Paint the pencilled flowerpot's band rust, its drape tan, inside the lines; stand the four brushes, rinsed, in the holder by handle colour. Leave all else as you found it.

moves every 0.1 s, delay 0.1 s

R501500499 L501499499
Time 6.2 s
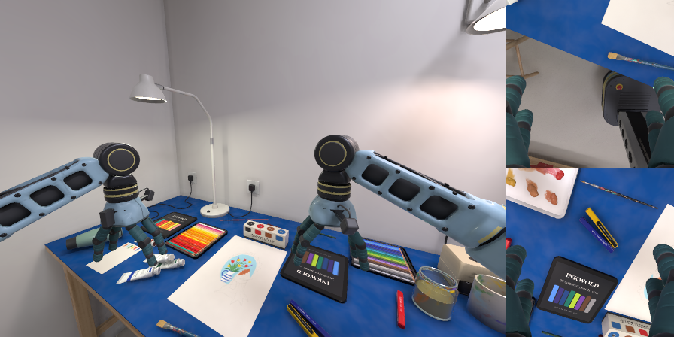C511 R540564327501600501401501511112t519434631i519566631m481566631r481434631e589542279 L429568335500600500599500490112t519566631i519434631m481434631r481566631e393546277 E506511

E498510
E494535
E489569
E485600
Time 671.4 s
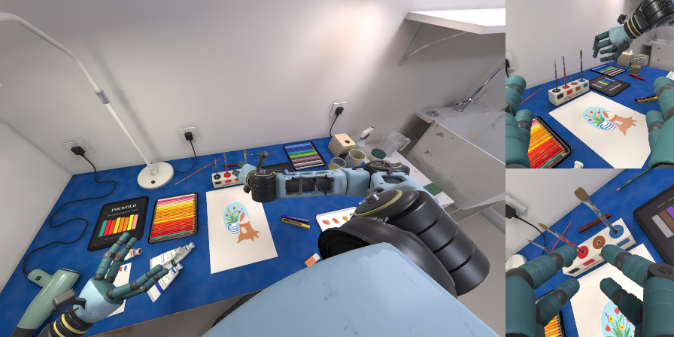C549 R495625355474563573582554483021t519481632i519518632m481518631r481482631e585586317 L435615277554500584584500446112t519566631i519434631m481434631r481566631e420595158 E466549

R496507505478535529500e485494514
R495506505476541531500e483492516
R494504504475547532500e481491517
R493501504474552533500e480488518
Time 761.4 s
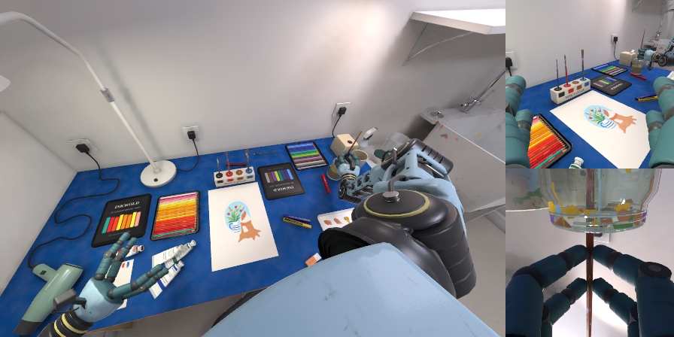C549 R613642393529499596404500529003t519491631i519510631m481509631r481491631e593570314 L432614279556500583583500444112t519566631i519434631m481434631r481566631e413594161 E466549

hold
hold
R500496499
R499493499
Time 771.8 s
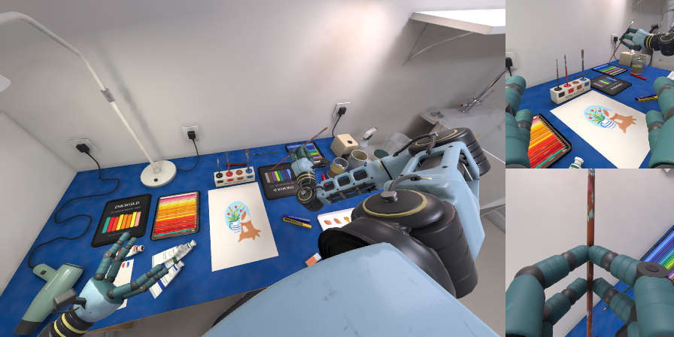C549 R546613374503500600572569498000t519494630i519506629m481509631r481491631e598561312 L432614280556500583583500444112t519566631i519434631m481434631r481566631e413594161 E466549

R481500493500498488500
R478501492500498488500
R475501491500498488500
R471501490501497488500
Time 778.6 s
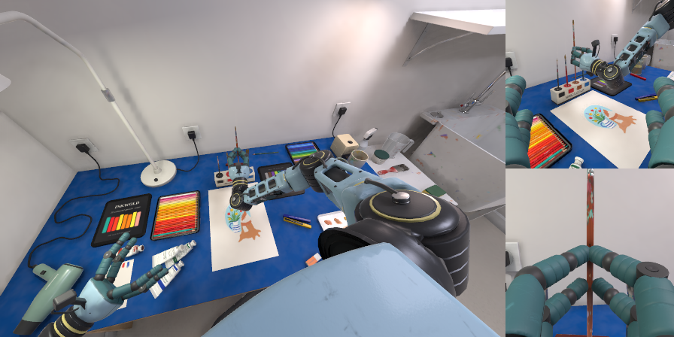C549 R485627384489481597599499511000t519494630i519506629m481509631r481491631e548588325 L432614279556500583583499444112t519566631i519434631m481434631r481566631e414594160 E466549

hold
hold
R501500499
hold
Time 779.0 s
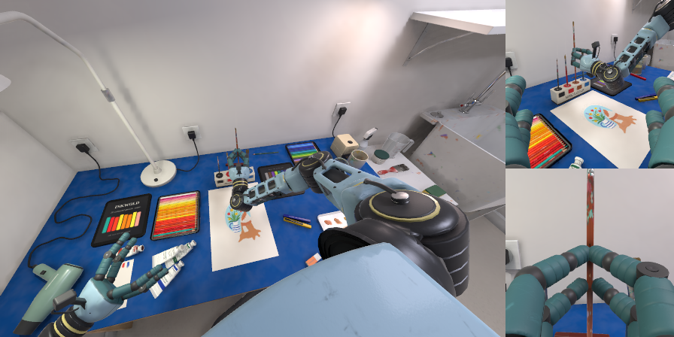C549 R485628384489481597599499511000t519494630i519506629m481509631r481491631e548589325 L432614279556500583583499444112t519566631i519434631m481434631r481566631e414594160 E466549

hold
hold
R501501500
R501502500
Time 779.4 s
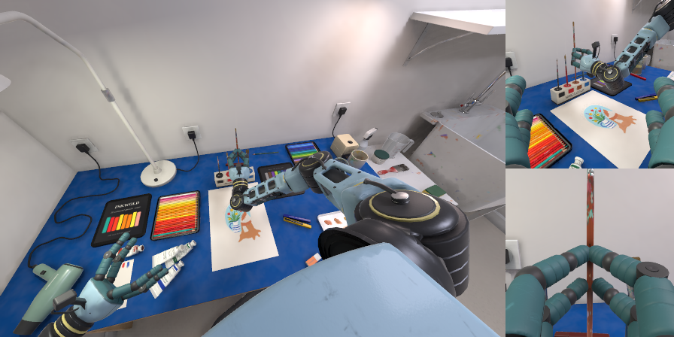C549 R485628384489481597599499511000t519494630i519506629m481509631r481491631e548589325 L432614279556500583583499444112t519566631i519434631m481434631r481566631e414594160 E466549

R500503500
R500504500e494500499
R500505500
R501506500
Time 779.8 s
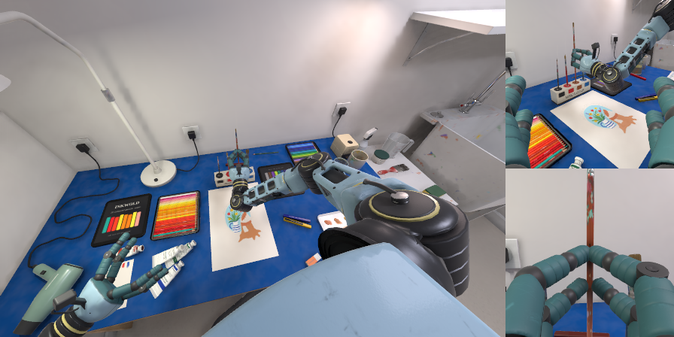C549 R484629384489481597599499511000t519494630i519506629m481509631r481491631e547589324 L432614279556500583583499444112t519566631i519434631m481434631r481566631e414594161 E466549

R501506500
R501506499
R500506499
R500507499
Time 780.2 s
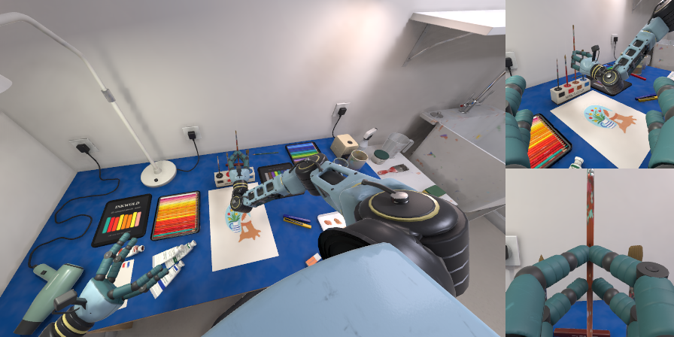C549 R485632385489480597599499511000t519494630i519506629m481509631r481491631e545590324 L432615279556500583583499444112t519566631i519434631m481434631r481566631e414594161 E466549

R501507499
R501507500
R500506499
R500506499
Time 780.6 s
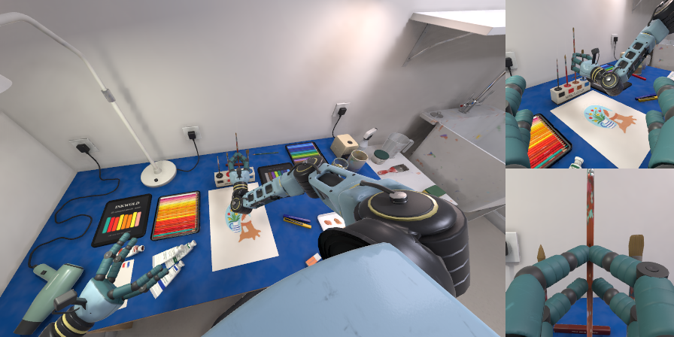C549 R485634385489481597599499511000t519494630i519506629m481509631r481491631e544592322 L432615279556500583583499444112t519566631i519434631m481434631r481566631e414594161 E466549

R500506499
R501507499
R501507499
R501507499
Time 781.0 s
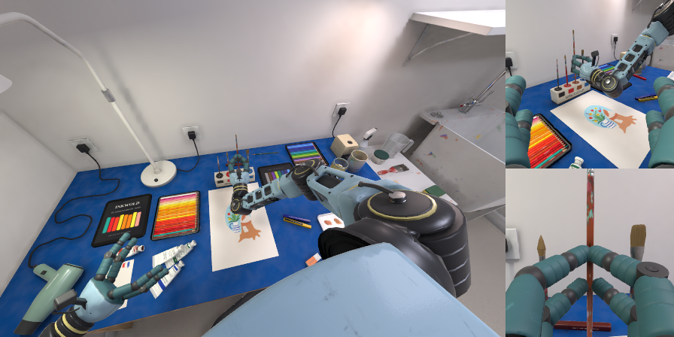C549 R484637385489481597599499511000t519494630i519506629m481509631r481491631e543593321 L432615279556500583583499444112t519566631i519434631m481434631r481566631e414594161 E466549

R501507500
R501507500
R501505500
R501503500
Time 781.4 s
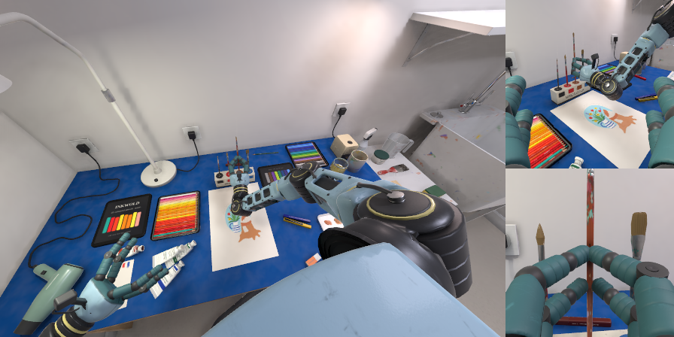C549 R484639385489480597599499511000t519494630i519506629m481509631r481491631e541595320 L432615279556500583583499444112t519566631i519434631m481434631r481566631e414594161 E466549

hold
hold
hold
Rr500505498
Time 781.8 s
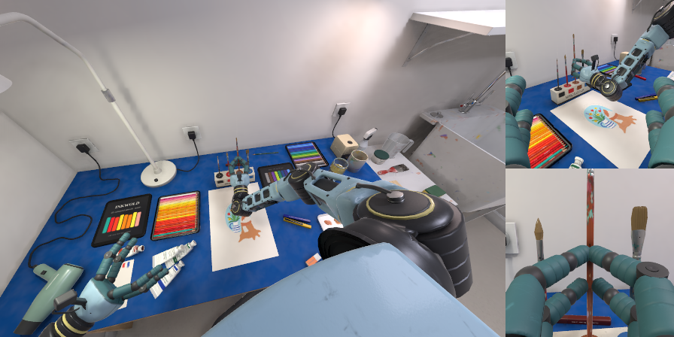C549 R484640385489481597599499511000t519494630i519506629m481509631r481491631e541595320 L432615279556500583583499444112t519566631i519434631m481434631r481566631e414594161 E466549

Rt500497500i500503501m500498499r500502499
Rt500492501i500508502m500504500r500496500
Rt500490501i500510502m500506500r500493500
Rm500506500r500493500
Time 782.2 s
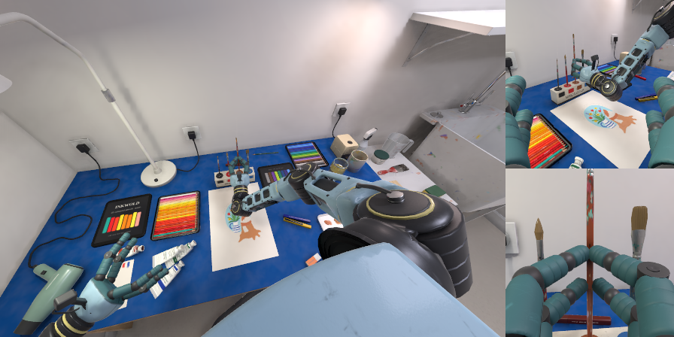C549 R484640385489481597599499511004t519489631i519510630m481511631r481489631e541595320 L432615279556500583583499444112t519566631i519434631m481434631r481566631e414594161 E466549

Rr500496500
hold
hold
hold
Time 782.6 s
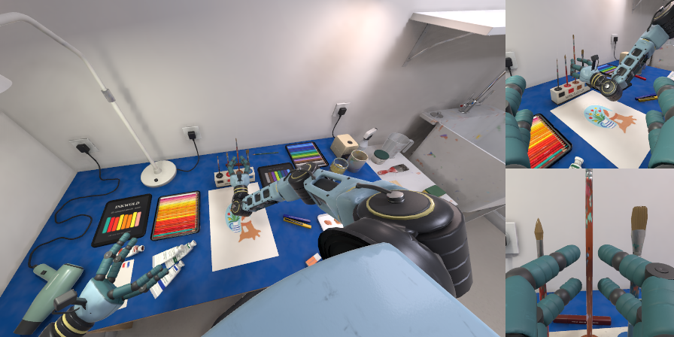C549 R484640385489481597599499511016t519484631i519516631m481516631r481484631e541595320 L432615279556500583583499444112t519566631i519434631m481434631r481566631e414594161 E466549

hold
hold
hold
R500499498
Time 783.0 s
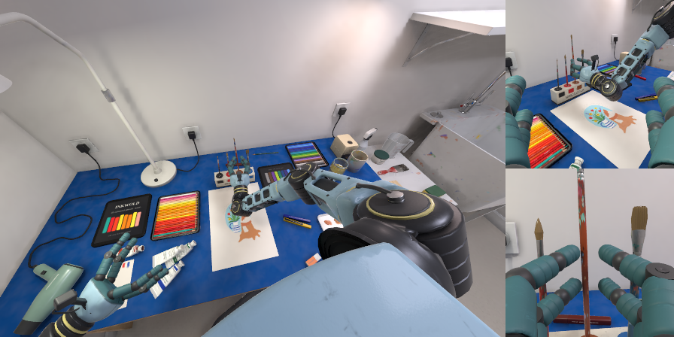C549 R484640385489481597599499511016t519484631i519516631m481516631r481484631e541595320 L432615279556500583583499444112t519566631i519434631m481434631r481566631e414594161 E466549

R500498494
R499498488
R500497480499500500500
R501496472
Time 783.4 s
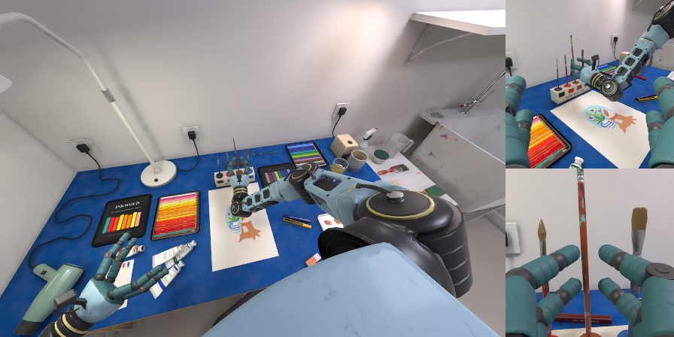C549 R484639383489481598599499511016t519484631i519516631m481516631r481484631e542595320 L432615279556500583583499444112t519566631i519434631m481434631r481566631e414594161 E466549

R504495467498500500500
R506494465498500500500
R509491467497500500500
R514489472497500500500
